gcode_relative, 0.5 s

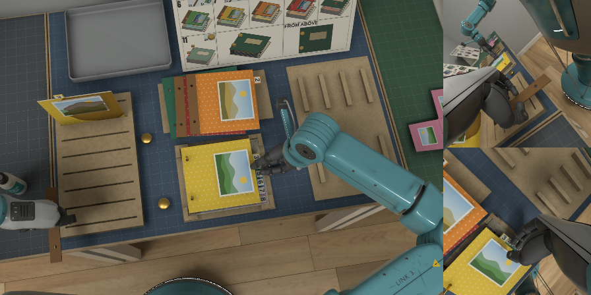R 431 -263 48, -1 75 -67, 1 -67 -75, 15, tips 15 32 124, 22 62 126, 4 62 125. L 359 172 92, 0 0 -100, -1 100 0, 9, tips 17 -30 107, 18 -62 109, 6 -45 64. Base. Camera 199 -143 979, 29 -4 -95, -14 -99 0

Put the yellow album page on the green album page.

T1 G91 G1 X3.4 Y-12.8 Z2.1 A2.5 B0.0 C0.0 S14.6
T2 G91 G1 X17.9 Y-67.6 Z0.7 A0.0 B0.0 C0.0 S0.0
